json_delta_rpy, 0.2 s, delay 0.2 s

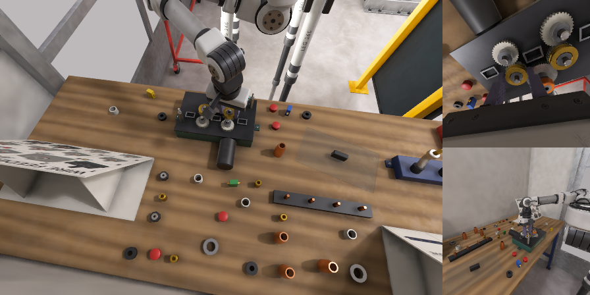R 522 -89 75, -16 4 -99, -21 -98 -1, 38. Base. Camera 911 -53 609, -44 -7 -90, -16 99 0

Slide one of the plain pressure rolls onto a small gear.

{"arm": {"position": {"x": 0.5, "y": 0.5, "z": 7.0}, "grip": 0.48}}
